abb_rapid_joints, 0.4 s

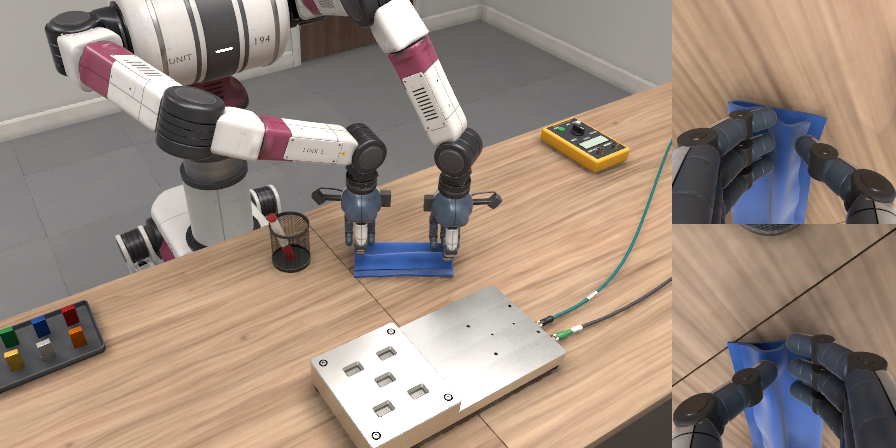R joints 96 -10 69 75 -86 -69 -65, 473 143 46, -2 1 -100, -86 51 2, 8, tips 0 -14 142, 23 11 145, 0 11 145, -23 11 145. L joints 123 -8 -16 90 35 -32 119, 575 285 46, -1 1 -100, 86 -51 -2, 16, tips 0 19 145, 23 -15 147, 0 -15 146, -23 -15 146. Torso joints 179. Camera 1339 -414 920, -68 39 -62, 51 86 -1
T_ROB_R: MoveAbsJ [95.6,-10.3,68.6,74.5,-86.1,-68.5,-64.9], vmax, fine, tool0;
T_ROB_R: g_MoveTo 8.3;
T_ROB_R: Set_thumb [0.0,-14.5,142.2];
T_ROB_R: Set_index [23.0,11.1,144.9];
T_ROB_R: Set_middle [0.0,11.5,145.0];
T_ROB_R: Set_ring [-23.0,11.2,145.1];
T_ROB_L: MoveAbsJ [123.5,-8.4,-16.3,89.7,35.1,-32.0,118.8], vmax, fine, tool0;
T_ROB_L: g_MoveTo 16.0;
T_ROB_L: Set_thumb [0.0,18.6,144.7];
T_ROB_L: Set_index [23.0,-15.2,146.5];
T_ROB_L: Set_middle [0.0,-15.1,146.3];
T_ROB_L: Set_ring [-23.0,-15.1,146.2];
Set_torso [178.6];

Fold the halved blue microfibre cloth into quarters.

T_ROB_R: MoveAbsJ [95.3,-10.0,68.3,73.6,-86.0,-68.2,-66.1], vmax, fine, tool0;
T_ROB_R: g_MoveTo 12.9;
T_ROB_R: Set_thumb [0.0,-17.6,143.6];
T_ROB_R: Set_index [23.0,15.8,146.1];
T_ROB_R: Set_middle [0.0,15.8,146.1];
T_ROB_R: Set_ring [-23.0,15.7,146.2];
T_ROB_L: MoveAbsJ [123.3,-8.2,-16.1,89.9,35.2,-31.5,118.5], vmax, fine, tool0;
T_ROB_L: g_MoveTo 18.6;
T_ROB_L: Set_thumb [0.0,19.6,144.7];
T_ROB_L: Set_index [23.0,-17.2,146.5];
T_ROB_L: Set_middle [0.0,-17.1,146.3];
T_ROB_L: Set_ring [-23.0,-18.1,146.2];
